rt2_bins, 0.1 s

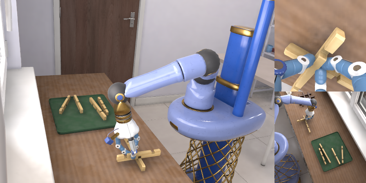R 527 160 823, -23 11 -97, -17 -98 -7, 8, tips 0 -17 146, 7 6 144, -8 6 143. Base. Camera 980 856 1436, -50 -77 -40, -86 51 10

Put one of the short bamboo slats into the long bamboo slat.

0 128 128 125 128 128 128 255 128 128 128 128 128 128 128 128 128 128 128 128
